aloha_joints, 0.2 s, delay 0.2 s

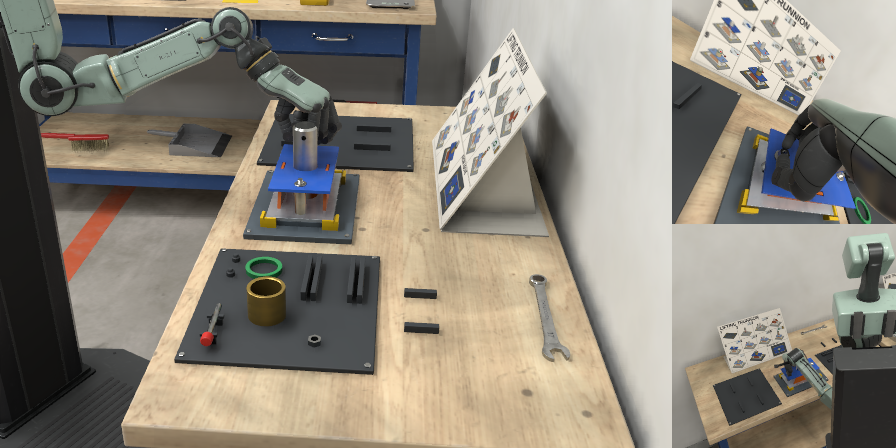R joints -39 0 112 -19 -74 28, 501 283 943, 8 4 -100, 98 18 9, 4, tips 22 38 128, 24 70 130, 8 54 76, -13 52 68. Torso joints 761. Base. Camera 1238 -873 1512, -45 76 -47, 86 51 1
[-0.685, -0.002, 1.954, -0.324, -1.287, 0.490, 0.04, 0.022, 0.038, 0.128, 0.024, 0.070, 0.130, 0.008, 0.054, 0.076, -0.013, 0.052, 0.068, 0.761, 0.000, 0.000, 0.000]

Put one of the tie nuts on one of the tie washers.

[-0.695, 0.004, 1.943, -0.348, -1.300, 0.520, 0.04, 0.022, 0.038, 0.128, 0.024, 0.070, 0.130, 0.008, 0.053, 0.077, -0.013, 0.052, 0.068, 0.761, 0.000, 0.000, 0.000]
